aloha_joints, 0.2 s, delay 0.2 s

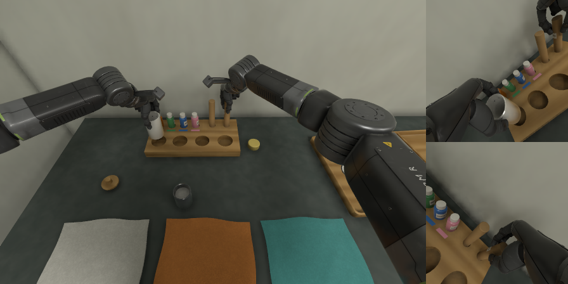R joints 86 5 -88 43 68 -54 29, 692 -17 126, -2 -1 -100, 97 26 -2, 15, tips 16 29 124, 23 59 125, 6 61 124, -10 43 56, -22 41 51. L joints 84 48 -86 92 58 -61 48, 592 245 142, 0 0 -100, -100 4 0, 48, tips 16 -15 124, 24 -77 126, 6 -77 125, -10 -43 56, -22 -42 51. Torso joints 302. Base. Head 3 46. Camera 91 6 591, 67 3 -74, 5 -100 0
[1.466, 0.846, -1.502, 1.597, 1.010, -1.061, 0.837, 0.50, 0.016, -0.015, 0.124, 0.024, -0.077, 0.126, 0.006, -0.077, 0.125, -0.010, -0.043, 0.056, -0.022, -0.042, 0.051, 1.496, 0.082, -1.541, 0.749, 1.183, -0.937, 0.514, 0.16, 0.016, 0.029, 0.124, 0.023, 0.059, 0.125, 0.006, 0.061, 0.124, -0.010, 0.043, 0.056, -0.022, 0.041, 0.051, 0.302, 0.000, 0.000, 0.000, 0.050, 0.800]

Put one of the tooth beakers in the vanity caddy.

[1.466, 0.845, -1.502, 1.597, 1.011, -1.062, 0.837, 0.34, 0.018, -0.038, 0.119, 0.023, -0.064, 0.124, 0.006, -0.065, 0.122, -0.010, -0.044, 0.056, -0.021, -0.041, 0.051, 1.495, 0.082, -1.542, 0.749, 1.183, -0.937, 0.514, 0.17, 0.016, 0.028, 0.124, 0.024, 0.060, 0.125, 0.006, 0.062, 0.124, -0.010, 0.043, 0.055, -0.021, 0.041, 0.051, 0.301, 0.000, 0.000, 0.000, 0.050, 0.800]
